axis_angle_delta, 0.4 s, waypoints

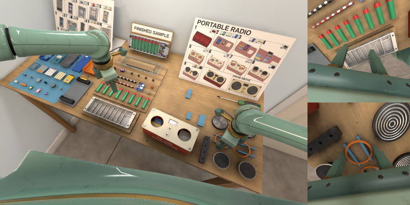R 350 -248 20, 1 -1 -100, 87 -49 1, 65. L 468 256 140, 1 0 -100, -79 -62 -1, 50. Base. Camera 109 12 638, 52 9 -85, 17 -99 0

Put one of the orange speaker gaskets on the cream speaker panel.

right position: 0.0 0.0 0.4; gripper: 5.9
